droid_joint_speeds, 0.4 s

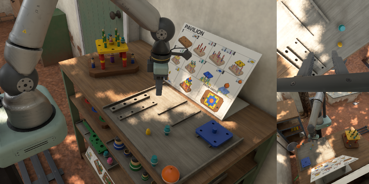R joints -8 26 -41 111 21 52 -8, 459 -198 1034, 0 0 -100, -58 -81 0, 38. Torso joints 572. Base. Camera -2 -743 1533, 46 67 -59, 83 -56 0

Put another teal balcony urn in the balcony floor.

[0.43, 0.29, 0.05, -0.15, 0.23, -0.04, -0.42, 0.65, 0.000, 0.000, 0.000, 0.000]
